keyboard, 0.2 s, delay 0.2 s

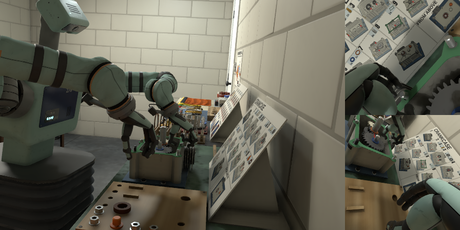R -69 227 700, 1 100 0, 79 0 61, 30, tips 13 18 104, 17 60 105, 3 61 105. L 49 290 991, -3 100 3, -99 -3 16, 19, tips 14 -17 91, 14 -61 92, 5 -36 62. Camera 1241, 1 18 98, 100 -6 0

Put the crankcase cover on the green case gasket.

R> x1 L> r10
